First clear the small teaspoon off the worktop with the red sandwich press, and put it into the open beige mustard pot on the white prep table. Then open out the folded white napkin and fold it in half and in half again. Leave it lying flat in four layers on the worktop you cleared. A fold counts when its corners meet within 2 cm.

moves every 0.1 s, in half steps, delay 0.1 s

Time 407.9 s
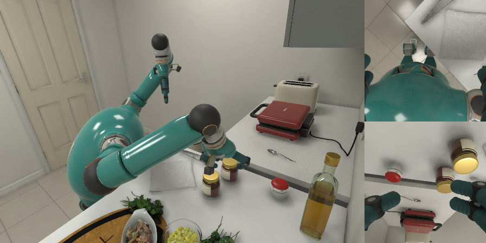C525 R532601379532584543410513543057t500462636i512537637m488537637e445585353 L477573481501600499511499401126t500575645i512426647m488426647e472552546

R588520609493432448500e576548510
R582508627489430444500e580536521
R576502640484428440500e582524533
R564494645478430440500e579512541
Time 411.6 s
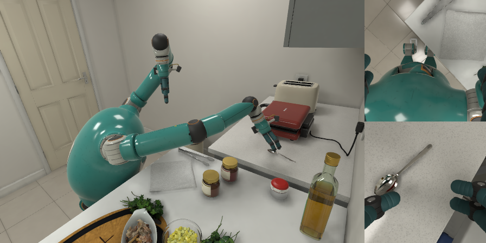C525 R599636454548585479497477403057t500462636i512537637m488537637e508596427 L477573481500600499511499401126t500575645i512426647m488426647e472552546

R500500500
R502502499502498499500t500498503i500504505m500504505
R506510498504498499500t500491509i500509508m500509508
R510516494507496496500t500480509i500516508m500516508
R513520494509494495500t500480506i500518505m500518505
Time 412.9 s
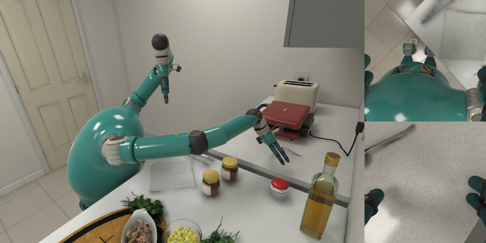C525 R605645452555584495503492400103t500439646i512560647m488560647e509602416 L477573481500600499511499401126t500575645i512426647m488426647e472552546

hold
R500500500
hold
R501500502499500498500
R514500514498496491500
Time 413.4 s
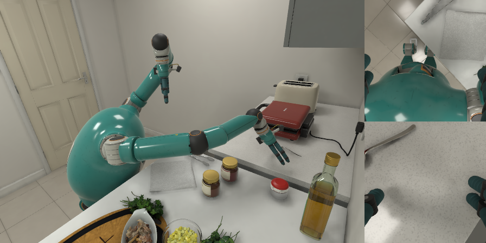C525 R605645452555584495504492400103t500439646i512560647m488560647e509602417 L477573481500600499511499401126t500575645i512426647m488426647e472552546

R527500527497494484500
R537500532496494480500
R541500536498494478500
R535502533499494480500
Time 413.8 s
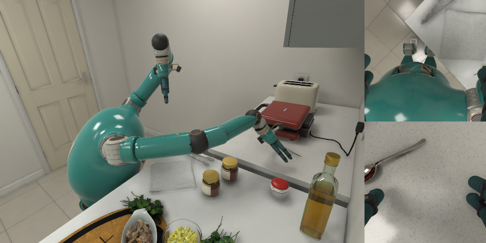C525 R610645457563578496506490401103t500439646i512560647m488560647e509604421 L477573481500600499511499401126t500575645i512426647m488426647e472552546

R529506528497496484500
R521516519498498491500
R514522514
R508514506
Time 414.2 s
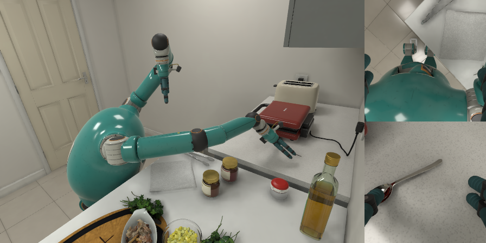C525 R617646463571570497508488401103t500439646i512560647m488560647e510607429 L477573481500600499511499401126t500575645i512426647m488426647e472552546

R503504503
hold
hold
hold
R502506499
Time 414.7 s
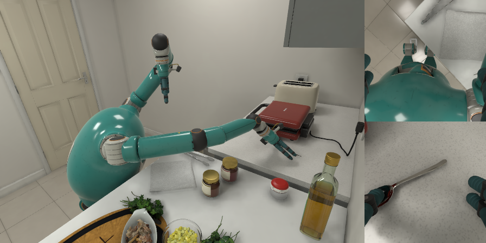C525 R618648464572570497508488401103t500439646i512560647m488560647e510609432 L477573481500600499511499401126t500575645i512426647m488426647e472552546

R502508499
R500500500
hold
hold
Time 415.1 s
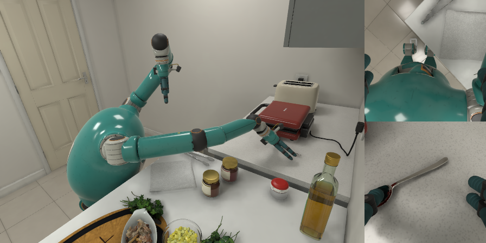C525 R618648464572570498508488401104t500439646i512560647m488560647e510609432 L477573481500600499511499401126t500575645i512426647m488426647e472552546

hold
Rt500501500
hold
R497500500
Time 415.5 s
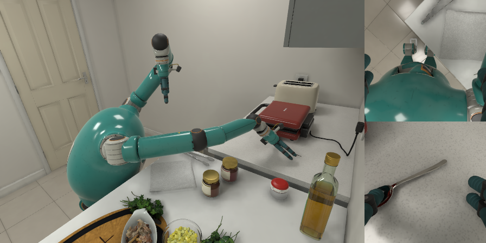C525 R618648464572570498508488401103t500439646i512560647m488560647e510609432 L477573481500600499511499401126t500575645i512426647m488426647e472552546

R483500501498500504500
R463500502498502510500
R451500504499502511500
R447500505497502513500
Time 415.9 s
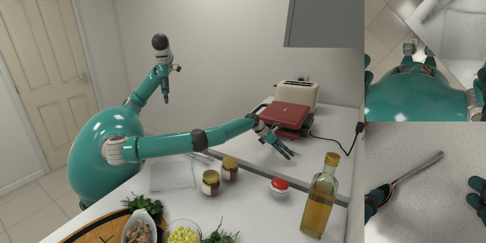C525 R614648464569572496508487401103t500440645i512560647m488560647e510607427 L477573481500600499511499401126t500575645i512426647m488426647e472552546

R447498505497502513500
R449498504499500514500t500499500
R450498503499502514500
R450498505497502515500
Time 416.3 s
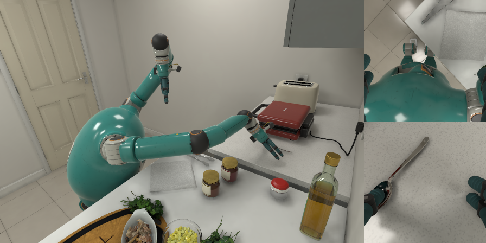C525 R602648465562578495508487401103t500440645i512560647m488560647e509604419 L477573481500600499511499401126t500575645i512426647m488426647e472552546

R448498507497502515500
R449498504499502514500
R449500504497502513500
R449500504497502513500
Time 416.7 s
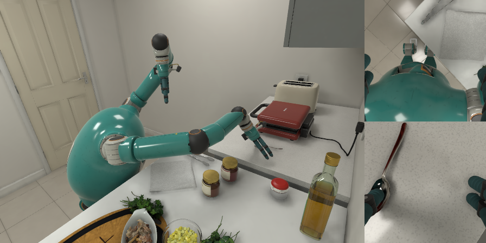C525 R591648466554584492507486401103t500439645i512560647m488560647e508601415 L477573481500600499511499401126t500575645i512426647m488426647e472552546

R447502505499502514500
R446504504499502514500
R447504502499502514500
R451498504497502515500
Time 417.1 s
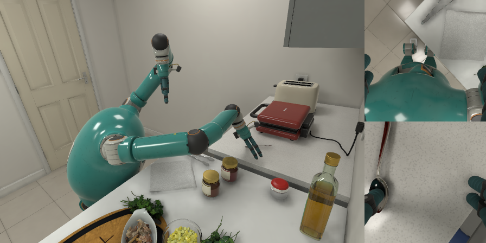C525 R579648467545589491507486401104t500439645i512560647m488560647e507599412 L477573481500600499511499401126t500575645i512426647m488426647e472552546

R451494504496502514500
R453492506497502513500
R451492504499502514500
R451496504497502515500
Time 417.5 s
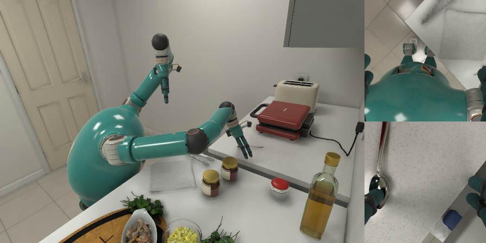C525 R567647468536593488507485401104t500439645i512560647m488560647e507597410 L477573481500600499511499401126t500575645i512426647m488426647e472552546

R451500504497502513500
R454502504499502511500
R473502502
R490502501498500504500
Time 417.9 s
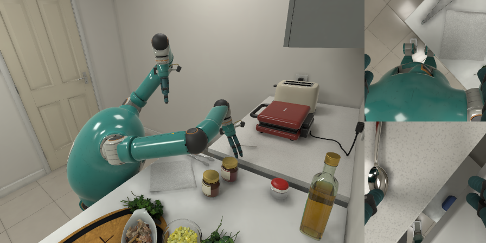C525 R556647468527595487507484401104t500439645i512560647m488560647e506596409 L477573481500600499511499401126t500575645i512426647m488426647e472552546

hold
R500500500500500500500t500501500
hold
hold
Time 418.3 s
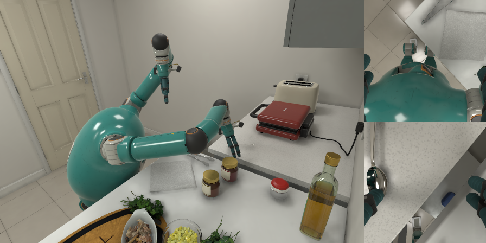C525 R555647468526596486507484402104t500439645i512560647m488560647e506596409 L477573481500600499511499401126t500575645i512426647m488426647e472552546

hold
hold
R500492500
R501484502t500504500i500496500m500496500
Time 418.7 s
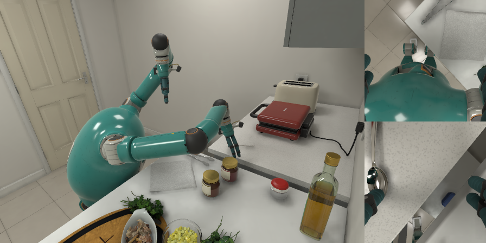C525 R555647468526596486507484401103t500440645i512560647m488560647e506596409 L477573481500600499511499401126t500575645i512426647m488426647e472552546

R504480502t500512500i500488500m500488500
R508480504501500502500i500488500m500488500
R515478508504502505500i500488500m500488500
R522476513505504506500t500504500i500488493m500488493
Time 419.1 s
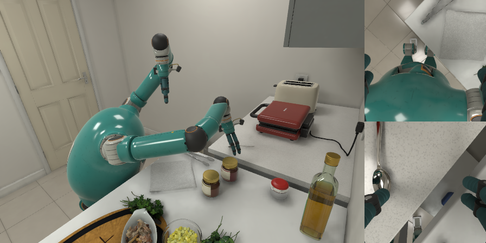C525 R556643469525596487507485401085t500449645i512551647m488551647e506595410 L477573481500600499511499401126t500575645i512426647m488426647e472552546

R527480517507504505500t500504500i500488489m500488489
R528486518505502503500t500505497i500487485m500487485
R528496518505502503500t500508494i500489490m500489490
R528504518507504505500t500509490i500489494m500489494
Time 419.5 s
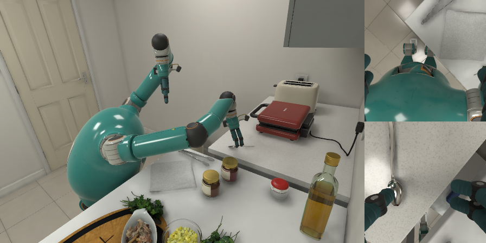C525 R561639472521597490505489401064t500454645i512535636m488535636e507594417 L477573481500600499511499401126t500575645i512426647m488426647e472552546

R530510517507504505500t500513486i500490498m500490498
R530510517505502503500t500510489i500494499m500494499
R527510517505502503500t500508494i500495500m500495500
R527510517505504503500t500505498i500496500m500496500
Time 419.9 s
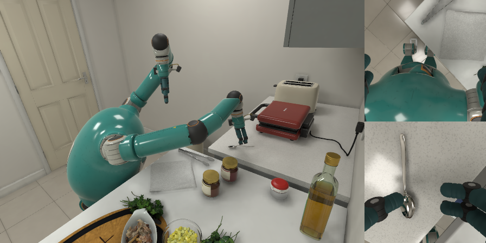C525 R568640476517598494503494400038t500468631i512523631m488523631e508595424 L477573481500600500511499401126t500575645i512426647m488426647e472552546

R528512518504504505500t500505500
R530512517504502505500t500505500
R530512517505502503500t500504500
R526510515504504502500t500507498i500496498m500496498
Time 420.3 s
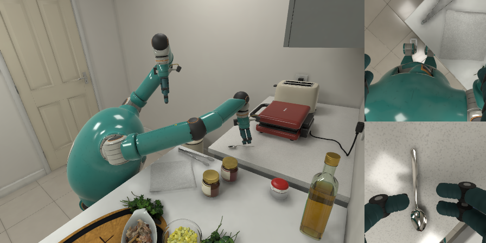C525 R574643480513599498500498400028t500475629i512520631m488520631e508597436 L477573481500600500511499401126t500575645i512426647m488426647e472552546

R515506511503502500500t500501500i500499500m500499500
Rt500505498i500495498m500495498
Rt500501501i500501501m500501501
R500500497t500501501
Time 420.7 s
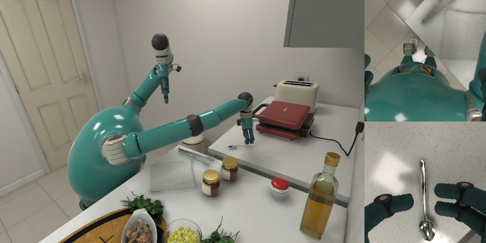C525 R577644483512599500499500400021t500479628i512517630m488517630e507598445 L477573481500600499511499401126t500575645i512426647m488426647e472552546

hold
hold
R500518500500498500500
R500536500m500501500
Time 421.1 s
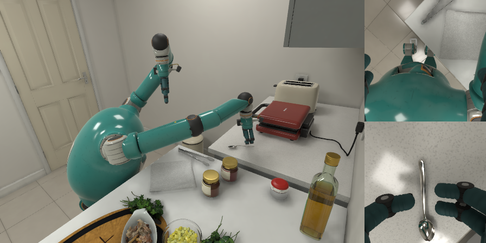C525 R577644482512599500499500400021t500480629i512518630m488518630e507598444 L477573481500600499511499401126t500575645i512426647m488426647e472552546

R503542500500496500500
R503536500
R500522503
hold
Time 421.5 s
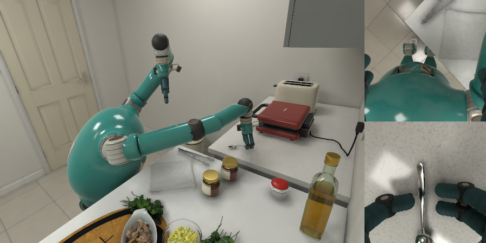C525 R578652482512599500502500400022t500480629i512518630m488519631e508603442 L477573481500600499511499401126t500575645i512426647m488426647e472552546

R500500500
hold
hold
R500504500
R500510500
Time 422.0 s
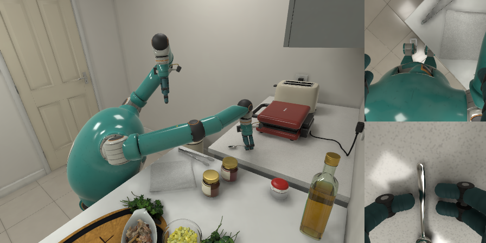C525 R578653482512599500502500400022t500480629i512518630m488519631e508603442 L477573481500600499511499401126t500575645i512426647m488426647e472552546

R500512500
R500510500
R500500500
hold
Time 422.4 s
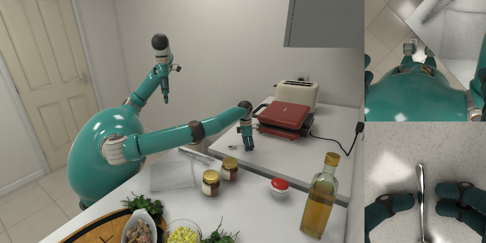C525 R578654482512599500502500400021t500480629i512518630m488518629e508604441 L477573481500600499511499401126t500575645i512426647m488426647e472552546

Rm500501502
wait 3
Rt500505500i500495500m500495501
Rm500495500
Rt500505500i500495500m500495500
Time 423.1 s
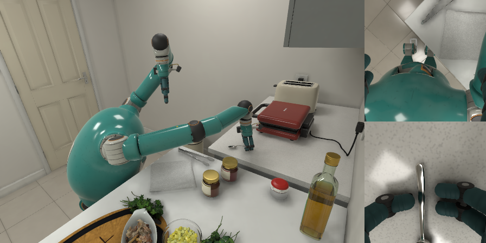C525 R578654482512599500502500400020t500481629i512518631m488518630e508604441 L477573481500600499511499401126t500575645i512426647m488426647e472552546

Rt500503500i500495500m500495500
Rt500503500i500495500m500495500
R500500500t500503500i500495500
Rt500504500i500495500m500495500
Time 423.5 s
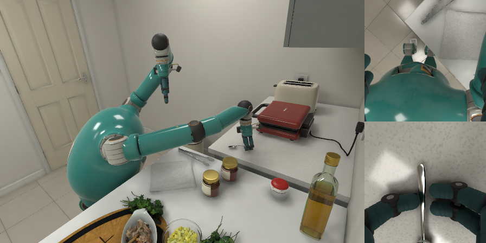C525 R578654482512599500502500400008t500486629i512511631m488512630e508604441 L477573481500600499511499401126t500575645i512426647m488426647e472552546

Rt500504500i500495500m500495500
Rt500499500i500499500
Rt500501499i500498499m500500499
Rt500503497i500497497m500499498
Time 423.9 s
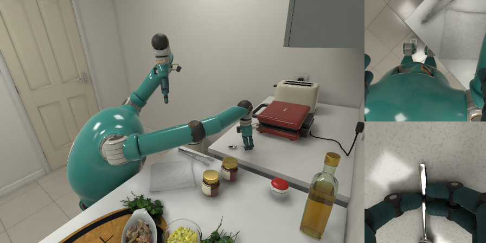C525 R578654482512599500502500400003t500488630i512508632m488508631e508604441 L477573481500600499511499401126t500575645i512426647m488426647e472552546

R500504500i500498498
Rt500504498i500497498m500498499
R500504500t500503499i500497499
hold
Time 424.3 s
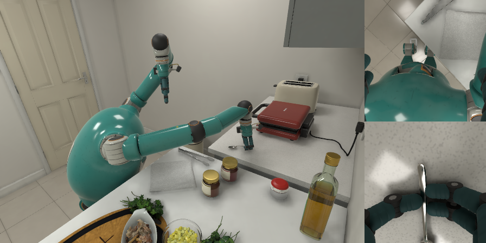C525 R578654482512599500502500400003t500488629i512508630m488508630e508604441 L477573481500600499511499401126t500575645i512426647m488426647e472552546

hold
hold
hold
R500494500
R500486500m500497499
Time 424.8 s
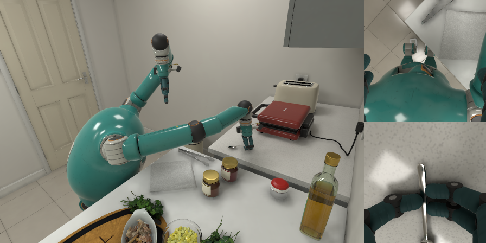C525 R578654482513599500502500400003t500488629i512508631m488508630e508604441 L477573481500600499511499401126t500575645i512426647m488426647e472552546

R502480499t500504498i500496498
R500476494
R497466481499500498500
R496452467497502497500t500503498i500497499m500499500
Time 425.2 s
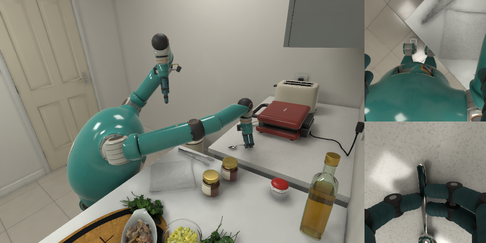C525 R578650482512599500502500400002t500488630i512508631m488507630e508602442 L477573481500600499511499401126t500575645i512426647m488426647e472552546

R493436451498504494500
R490424438498506491500
R487426425495508488500i500498499
R486434418494510484500
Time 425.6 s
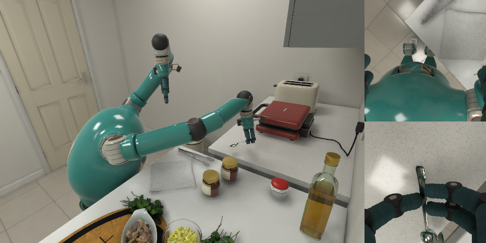C525 R576637472517599498499498400002t500488630i512507630m488507630e508595428 L477573481500600499511499401126t500575645i512426647m488426647e472552546

R484442412493512482500
R484444409493514482500
R484446409493514482500
R484448409493512482500
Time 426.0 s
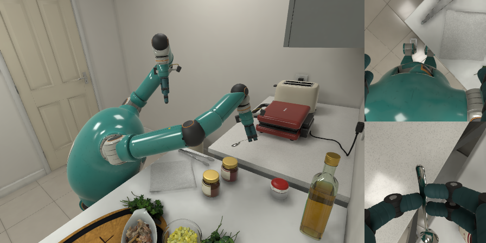C525 R573623452530595491489494401002t500488630i512507630m488507630e504588407 L477573481500600499511499401126t500575645i512426647m488426647e472552546

R484448406492512481500
R484448406492514481500
R484450409492514481500
R484454406493514480500
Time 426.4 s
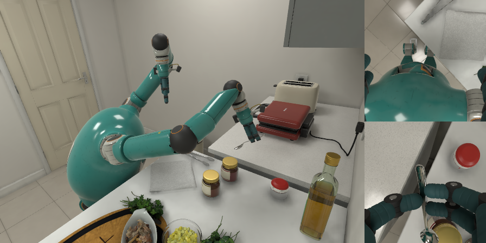C525 R570612432542589483478491403002t500488630i512507630m488507630e495584391 L477573481500600499511499401126t500575645i512426647m488426647e472552546

R483462402493514480500
R482470400493512482500
R483482399493512482500
R484492396493512482500
